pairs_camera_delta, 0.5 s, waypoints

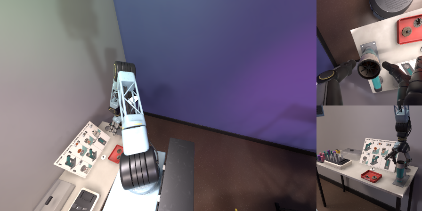R -386 204 1256, 0 68 73, -58 60 -55, 74, tips 0 -50 176, 30 125 157, 0 48 178, -30 123 159. Camera 1235, 0 -68 -73

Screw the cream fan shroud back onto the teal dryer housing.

position x=+0 y=+1 z=+1 rotation rx=-0.3 ry=-37.3 rz=-39.6 grip=-1 thumb thumb_x=+0 thumb_y=+0 thumb_z=-1 index index_x=+0 index_y=+1 index_z=+0 middle middle_x=+0 middle_y=-1 middle_z=+0 ring ring_x=+0 ring_y=+3 ring_z=-2
